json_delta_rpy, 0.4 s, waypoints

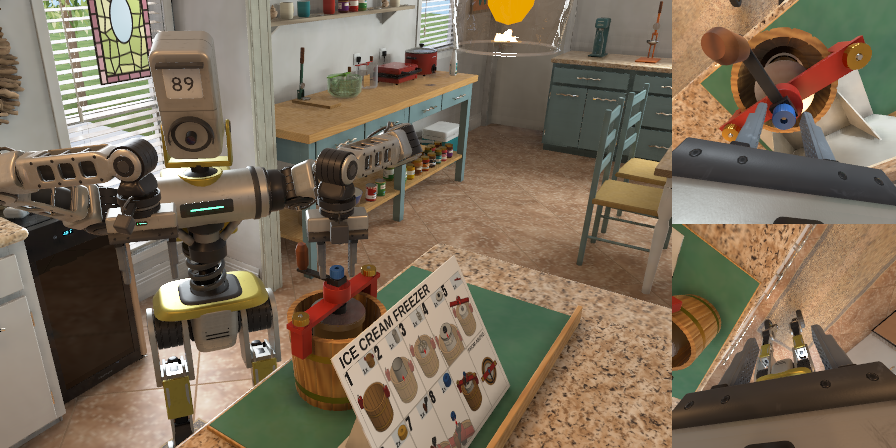R 397 -136 322, 0 0 -100, -9 -100 0, 69. L 425 201 281, 0 0 -100, 20 98 0, 44. Base. Camera 1357 -123 824, -86 30 -41, 33 94 0

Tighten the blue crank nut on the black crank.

{"right": {"position": {"x": 0.5, "y": 0.1, "z": -0.7}, "rotation": {"roll": -0.2, "pitch": 0.2, "yaw": -0.4}}, "left": {"position": {"x": -0.5, "y": 0.0, "z": 0.1}, "rotation": {"roll": 0.1, "pitch": -0.1, "yaw": 46.6}}}
